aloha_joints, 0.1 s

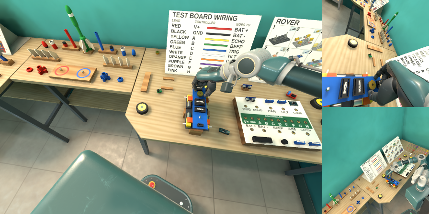R joints 94 31 -105 98 103 -41 -19, 511 56 884, 0 -1 -100, 18 98 -1, 19, tips 15 23 124, 15 71 126, 7 43 74, -10 40 66, -21 39 59. Torso joints 643. Base. Head 28 58. Camera 114 30 1349, 46 25 -85, 48 -88 0
[1.635, 0.536, -1.838, 1.707, 1.794, -0.722, -0.335, 0.20, 0.015, 0.023, 0.124, 0.015, 0.071, 0.126, 0.007, 0.043, 0.074, -0.010, 0.040, 0.066, -0.021, 0.039, 0.059, 0.643, 0.000, 0.000, 0.000, 0.496, 1.017]

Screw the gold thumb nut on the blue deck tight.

[1.455, 0.489, -1.588, 1.542, 1.930, -1.032, -0.840, 0.19, 0.015, 0.023, 0.124, 0.015, 0.071, 0.126, 0.007, 0.043, 0.074, -0.010, 0.040, 0.066, -0.021, 0.039, 0.059, 0.643, 0.000, 0.000, 0.000, 0.496, 1.017]
